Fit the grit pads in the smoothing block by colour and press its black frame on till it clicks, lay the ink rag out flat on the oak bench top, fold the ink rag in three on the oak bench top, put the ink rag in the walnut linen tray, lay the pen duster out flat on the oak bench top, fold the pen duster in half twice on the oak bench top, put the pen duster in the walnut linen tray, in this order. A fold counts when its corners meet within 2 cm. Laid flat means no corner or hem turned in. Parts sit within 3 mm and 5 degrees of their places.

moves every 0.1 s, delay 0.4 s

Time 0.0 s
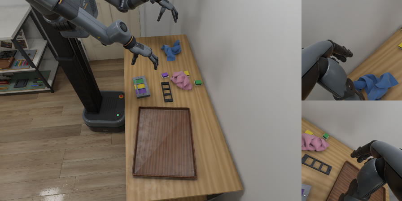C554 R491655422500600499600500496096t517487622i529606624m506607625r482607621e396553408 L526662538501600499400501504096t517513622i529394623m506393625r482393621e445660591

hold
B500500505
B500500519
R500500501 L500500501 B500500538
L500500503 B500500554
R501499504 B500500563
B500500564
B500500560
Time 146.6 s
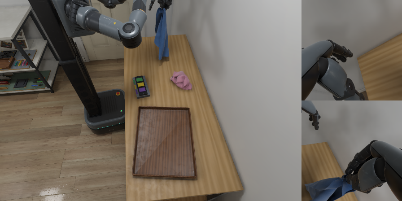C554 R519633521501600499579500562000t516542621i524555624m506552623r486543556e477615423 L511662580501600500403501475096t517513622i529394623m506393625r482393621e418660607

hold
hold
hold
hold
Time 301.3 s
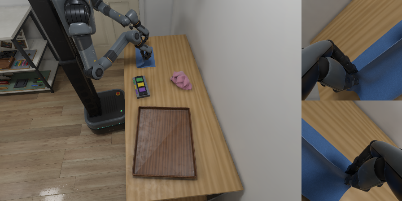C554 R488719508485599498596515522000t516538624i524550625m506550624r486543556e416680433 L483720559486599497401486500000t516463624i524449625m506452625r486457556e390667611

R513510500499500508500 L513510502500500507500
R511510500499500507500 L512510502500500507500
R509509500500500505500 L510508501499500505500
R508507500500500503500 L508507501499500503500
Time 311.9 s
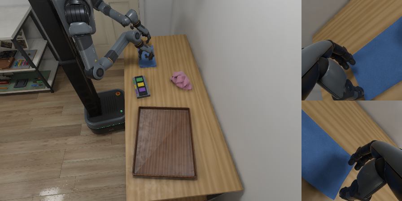C554 R489719506484599495596516524052t517512624i527581624m506581624r487540567e418679431 L482720560485599498401485493052t517487624i527419625m506419625r487460567e391667611

R511517499500495504500 L510517501500498503500
R506517499500496503500 L505518500500498503500
R502515499499497502500 L502515500500499502500
R500510500499498501500 L501511500500499501500
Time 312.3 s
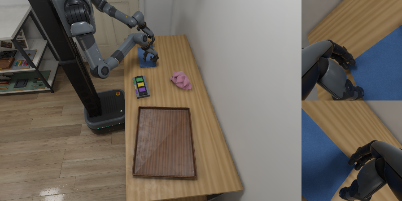C554 R497724506479597492593522530052t517512624i527581624m506581624r487540567e425678433 L490725561479598497403478490052t517487624i527419625m506419625r487460567e399668608

R500506500500499501500 L500507500500499501500
R500504500 L500503500
R500502500500499500500
hold
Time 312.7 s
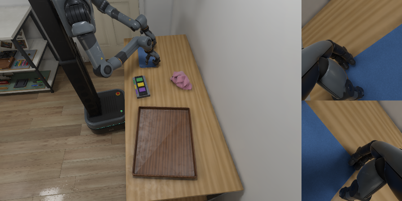C554 R499731505475596489590527535052t517512624i527581624m506581624r487540567e429678434 L492731561475597496404474488052t517487624i527419625m506419625r487460567e403669605

R500499500i500500501 L499500500
R500496500 L499497500i500499500
R499490500 L499490501
R498484500 L498483500e501496507
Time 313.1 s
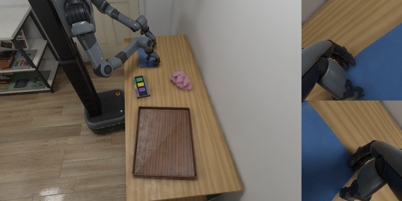C554 R499732506475596489589527536052t517512624i527581624m506581624r487540567e430677435 L492732561474597496404474487052t517487624i527420625m506419624r487460567e404669604

R491482499e498499493 L492481498
R483483499 L483483497
R477486500 L478485497
R475488500 L476488497
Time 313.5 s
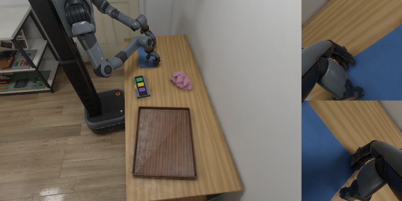C554 R499729506475596489589528536052t517512624i527581625m506581624r487540567e430677434 L492730561474597496404474487052t517487624i527419625m506419625r487460567e403669604

R478491499 L478491497
R481493499 L481494497
R487496500 L487496497
R493498500 L493498499
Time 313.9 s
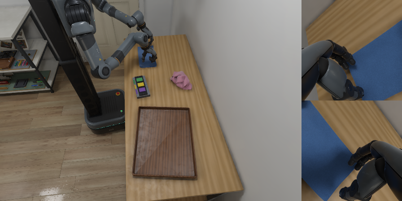C554 R491722505475596489589527536052t517512624i527581625m506581624r487540567e427677431 L485722560474597496404474487052t517487624i527419625m506419625r487460567e399668608

L497500500
hold
R500501500
hold
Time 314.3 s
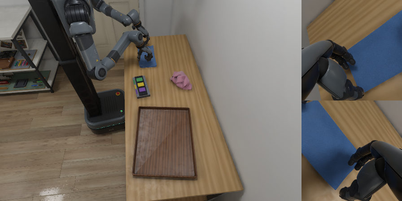C554 R484719505475596489589527536052t517512624i527581625m506581624r487540567e422677429 L478720559474597496404474487052t517487624i527419625m506419625r487460567e394668610

R499500500
R499500500500501500500 L499500500
R498501500500501499500 L498501500500500499500
R496503500501502498500 L495503501500501498500
R493505499501504497500 L492505500500502497500
R490507500501506495500 L490507500500503495500
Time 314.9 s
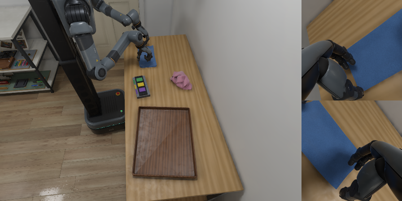C554 R484720505475596489589528536052t517512624i527581625m506581624r487540567e421677429 L477720559474596496404474487052t517487624i527419625m506419625r487460567e393668610

R488509501502507494500 L488510500500503494500
R488511501502507494500 L488511500501503494500
R489513501501508494500 L488513500501503493500
R492513500501508494500 L490514500500503493500
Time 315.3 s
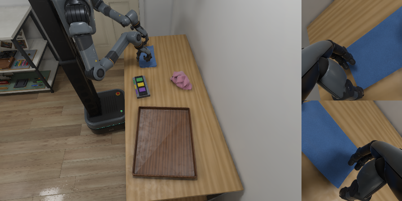C554 R482721505477597491591525533052t517512624i527581625m506581624r487540567e418678428 L476721559477597496404476489052t517487624i527419625m506419625r487460567e390668610

R493514500502507494500 L492514500500503495500
R495514500 L494514500500502497500
R497513500 L497513500
R499511500 L499512500e500500500
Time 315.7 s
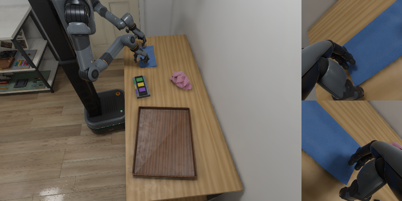C554 R478725505485599495596516523052t517512624i527581625m506581624r487540567e410678428 L471726559486599498401486493052t517487624i527419625m506419625r487460567e382668612

R500508500 L501508500
R500505501 L501505501
R500503500
L499503500
